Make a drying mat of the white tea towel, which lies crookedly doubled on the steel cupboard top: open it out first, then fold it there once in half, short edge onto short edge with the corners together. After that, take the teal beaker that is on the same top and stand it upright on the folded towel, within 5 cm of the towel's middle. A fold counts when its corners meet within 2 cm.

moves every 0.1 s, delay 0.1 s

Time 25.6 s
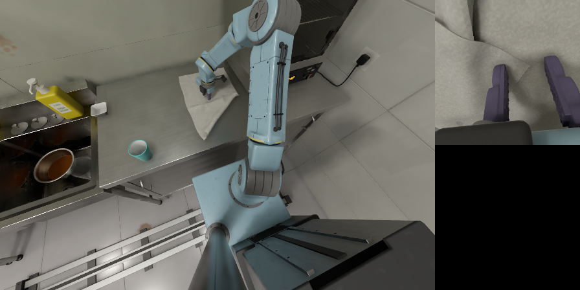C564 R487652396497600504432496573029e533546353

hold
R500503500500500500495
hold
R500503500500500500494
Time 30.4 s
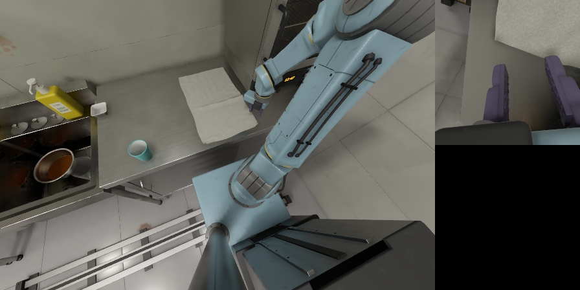C564 R544638359506600496423507563034e557522314

R448501511501506501500
R446501512501506500500
R448501513501506500500
R450501517501507501500
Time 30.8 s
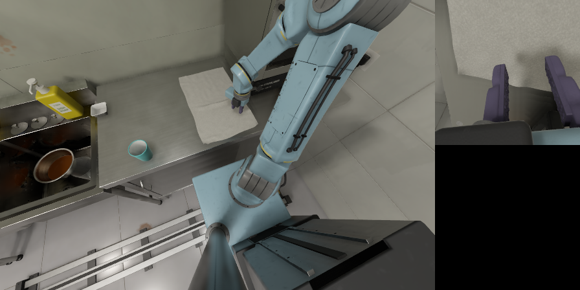C564 R521638364505600496429506570034e547525324

R451502524501507501500
R455503530501507501500
R460503537501507501500
R466502541501507501500
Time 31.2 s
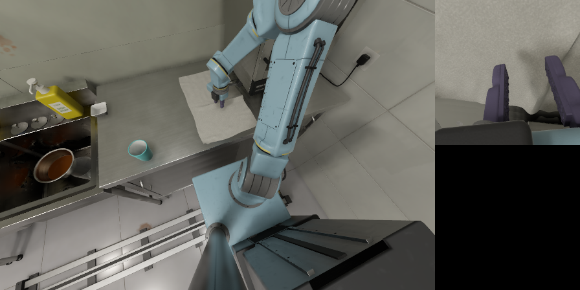C564 R498639377503600497438504578034e539532336

R471503546501507501500
R476503549501507501500
R480503551501507501500
R484504553502506500500
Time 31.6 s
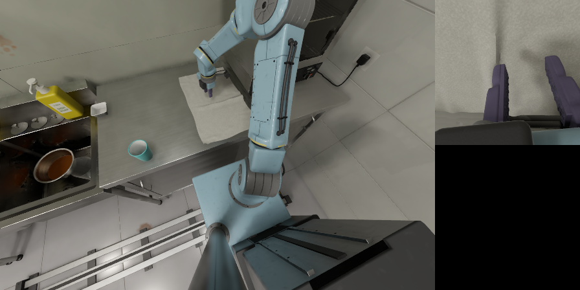C564 R488640395502600497446503584034e532543349

R487504554502506500500
R489503554501506501500
R490503554501506501500
R490504553501505501500
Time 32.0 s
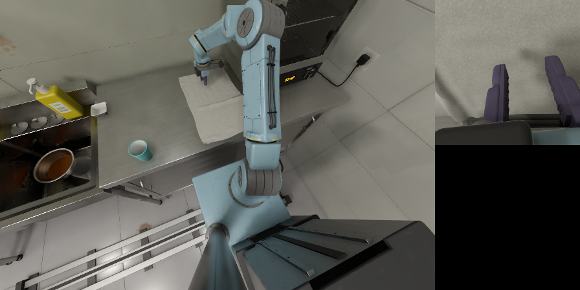C564 R482642418501600498454502589034e525557361

R491504548501505500500
R493502542501505500500
R493501536501504500500
R495502531501503500500
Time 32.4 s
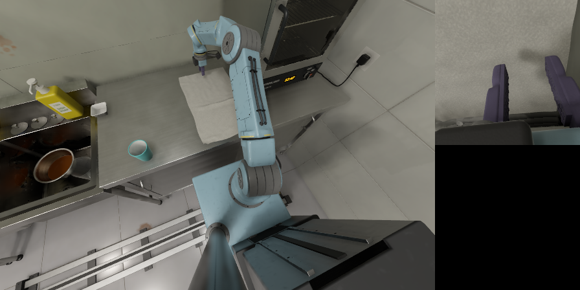C564 R478643437500600499461501592034e515574369

R495502526501502501500
R497501515
R499501505501500500500
hold
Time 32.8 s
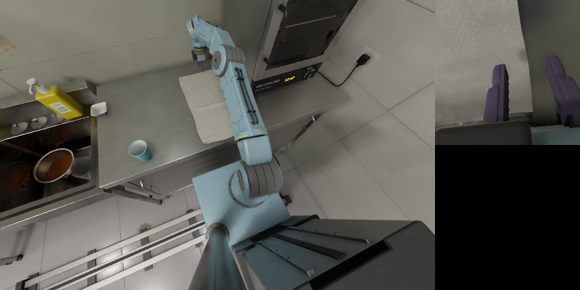C564 R476644446500600500463500593034e510585372

hold
R501509499
R501518497
R501518497
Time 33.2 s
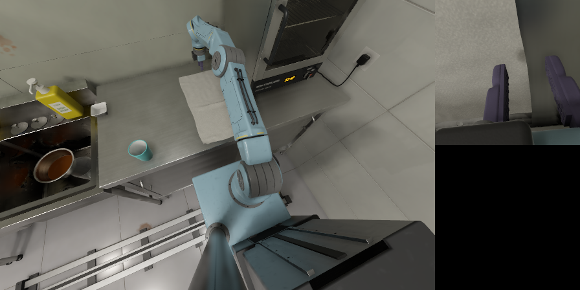C564 R477646446500600500463500593034e511585372

R501513499
R500509500
R500508500
R500505500
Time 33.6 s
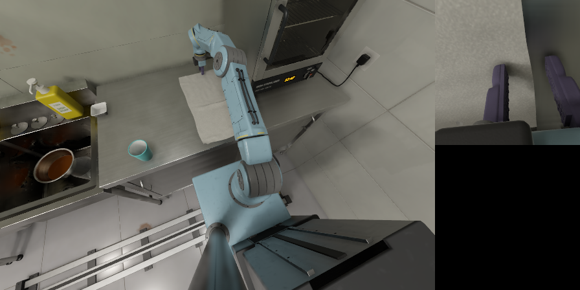C564 R477652445500600500463500593034e512586373

hold
hold
R500502500500500500494
hold
hold
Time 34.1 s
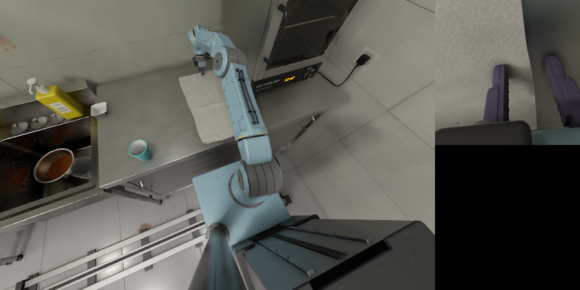C564 R477652445500600500463500593031e512586373

hold
R500502500500500500494
hold
hold
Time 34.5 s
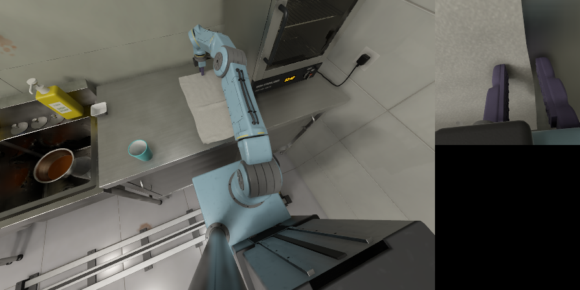C564 R477652445500600500463499593022e512586373

R500502500500500500494
hold
hold
R500502500499500500484
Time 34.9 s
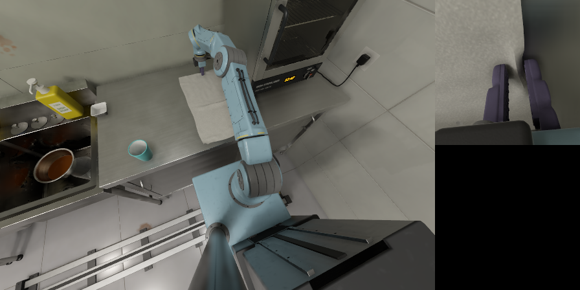C564 R477652445500600501463499593016e512586373

hold
hold
hold
hold
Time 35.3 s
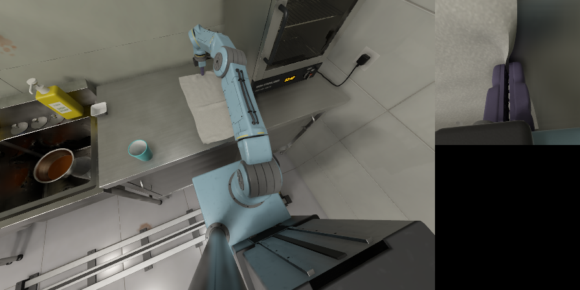C564 R477652445500600500463500593002e512586373

hold
R501487498
R502472495
R504458490e509470492
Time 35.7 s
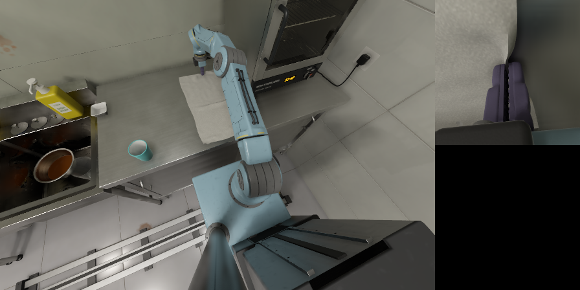C564 R477649445500600500463500593002e512582371

R506455485499500499500e513465487
R509455478
R511458471498500499500
R514462466
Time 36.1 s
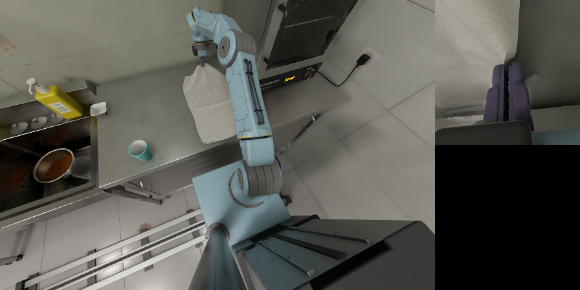C564 R480629437501600499463501593002e519564365

R515465463498500500500
R516470460497501500500
R517475457497501499500
R518480454497500499500
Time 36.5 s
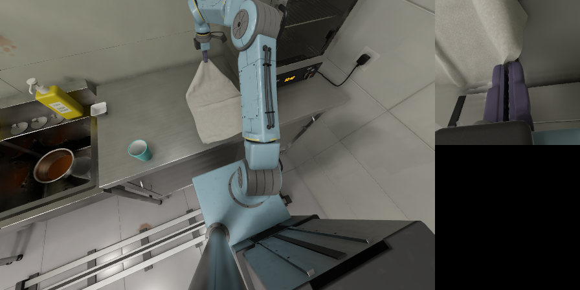C564 R487615421501600496464504593002e528545351

R519484452497500499500
R520490452497500500500
R519494451497500500500
R520499451497500499500
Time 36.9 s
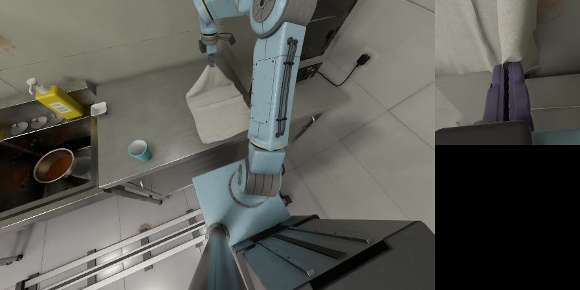C564 R495609400502600493464507593002e535531335

R520504450497500499500
R519510452497500499500
R519514453497500499500
R518519455497500500500
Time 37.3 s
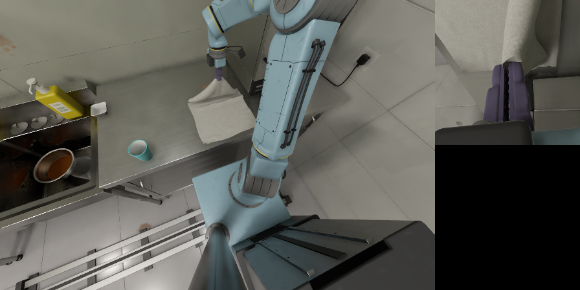C564 R504612379504599489464511592002e538522320

R517524456497500500500
R515529461
R515533463e505498494
R514537467
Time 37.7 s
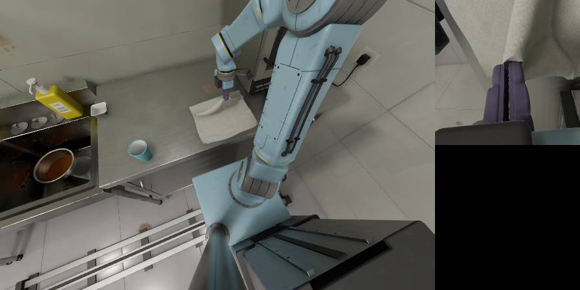C564 R511623361504599486463514592002e539519313

R512540471
R508540476
R507539481
R505531487
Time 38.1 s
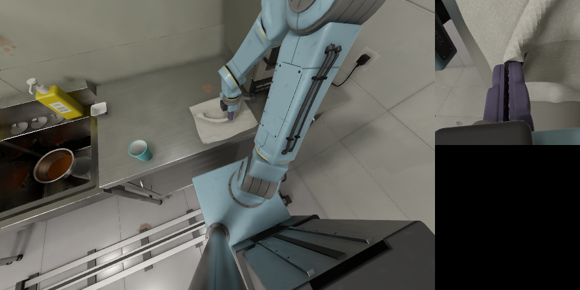C564 R516641349504599486464515592002e540523321

R503523491500500500510
R503512494
R502504495500500500512
R503499494
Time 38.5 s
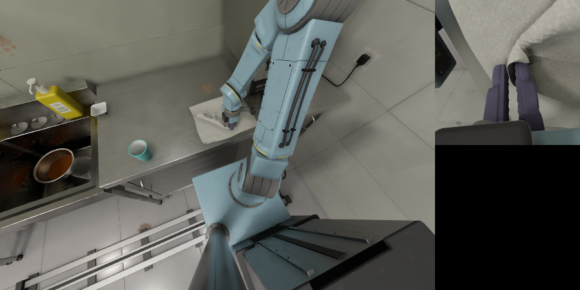C564 R517650345504599486464515592015e539525326

R503498493
R503499492
R503497492500500499506
R502489495
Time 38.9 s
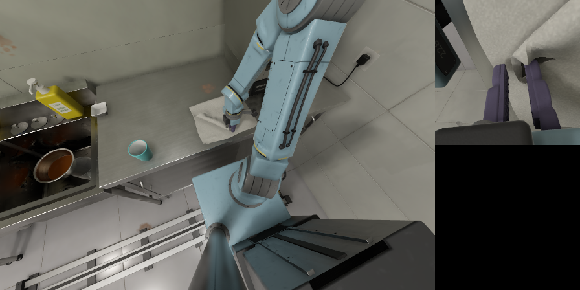C564 R519649342504599486464515592018e539524323

R500480499500500500507
R498476505
R496476510500500500505
R496481511
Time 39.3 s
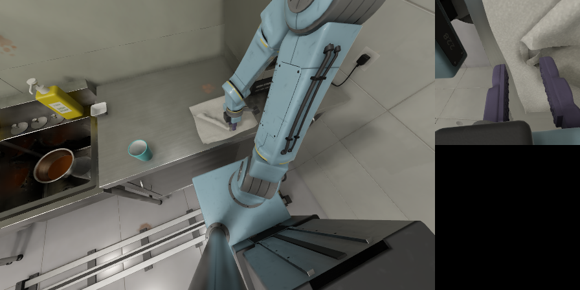C564 R518640343504599486464514592031e540519313

R496486509
R498493506
R499498502
hold
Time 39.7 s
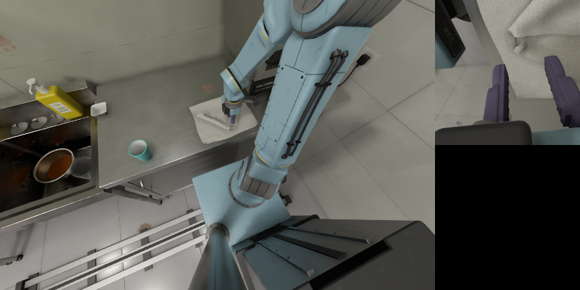C564 R517635346504599486464515592034e540519311

R500500500
R500500501500501500500
R499501503501505500500
R497503506501509500500
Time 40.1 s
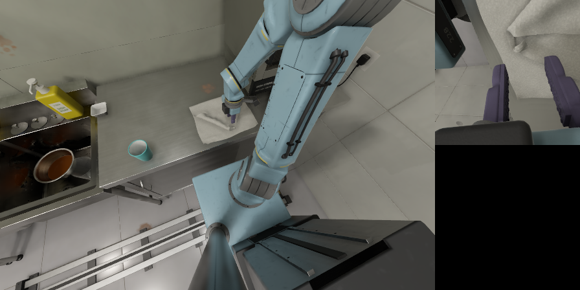C564 R517635346504599486467514593034e539519311

R496504510502513499500
R495504512503516499500
R494503512503517499500
R494503512503517499500
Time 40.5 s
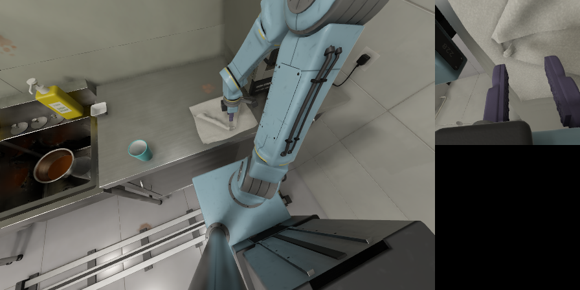C564 R515637351502599489488511599034e538520315

R494504513503517499500
R494505513504517499500
R494505513504517499500
R494504512503517499500
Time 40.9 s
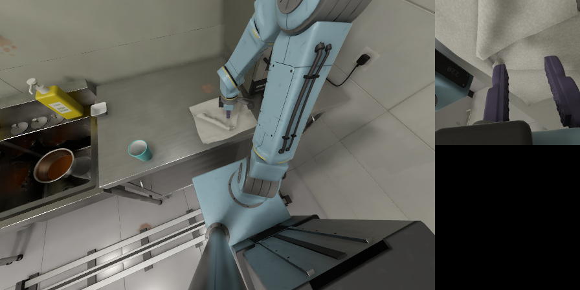C564 R512639357501600494515506599034e536521319

R494504512503517499500
R494504512503518498500
R495504512503517498500
R495504512503517499500
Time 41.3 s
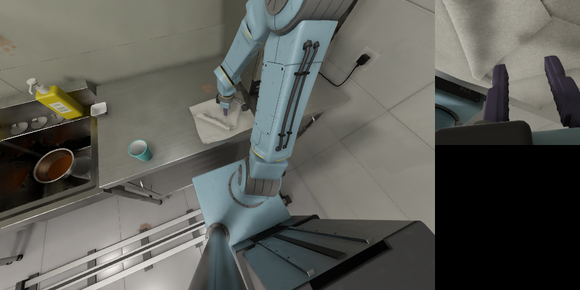C564 R510641362502600498541501591034e532523322

R494505512504517499500
R494504512504517499500
R495504512503516499500
R496504511503516499500
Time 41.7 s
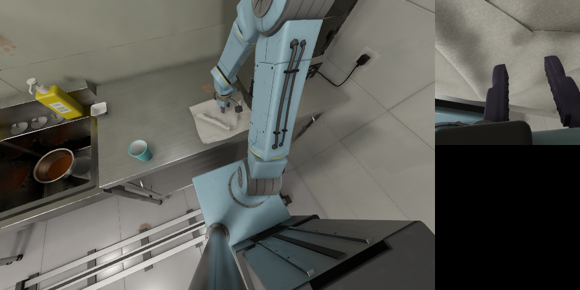C564 R507643367503600502563497578034e528524325

R495504509502513499500
R496502507502510499500
R498501504
R500500501
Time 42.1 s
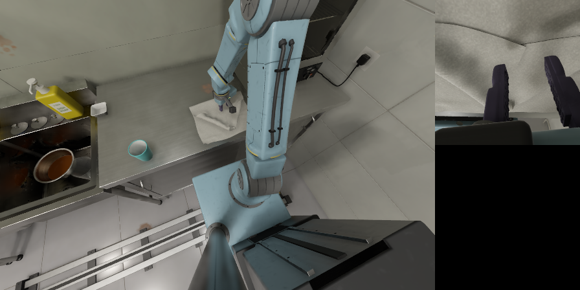C564 R505644370505600504573494568034e524526326

R500500500500500500500
R500500500
R500502500
R501510501
R501517501
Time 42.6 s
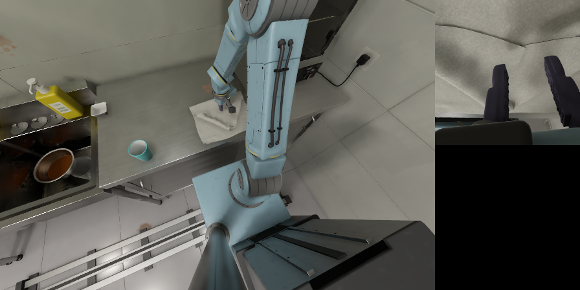C564 R506645370505600504574494567034e524526328

R500517501
R500512500
R500509500
R500508500
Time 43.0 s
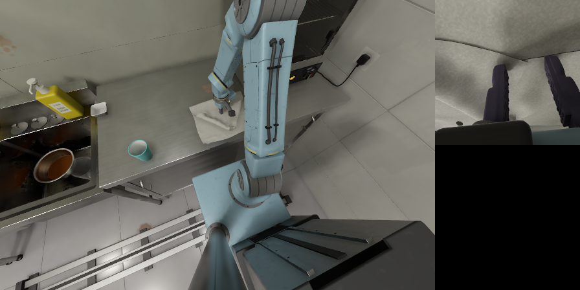C564 R506651371505600504573494568034e522529332

hold
R500504500500501500494
hold
R500504500500500500500
